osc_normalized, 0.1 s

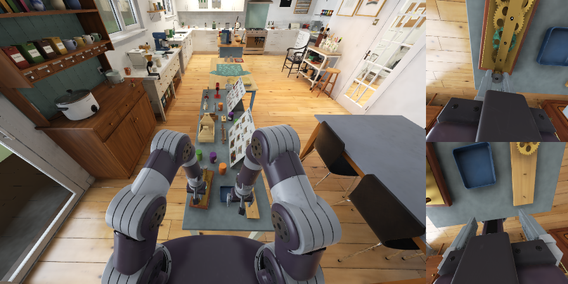R 325 -131 134, 0 0 -100, 0 -100 0, 94. L 379 83 101, 0 0 -100, -13 -99 0, 24. Base. Camera 25 0 865, 72 0 -70, 0 -100 0

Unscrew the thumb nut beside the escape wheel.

[0.000, 0.000, 0.000, 0.000, 0.000, 0.000, -1.00, 0.000, 0.000, 0.000, 0.000, 0.000, 0.000, 0.58, 0.000, 0.000, 0.000]
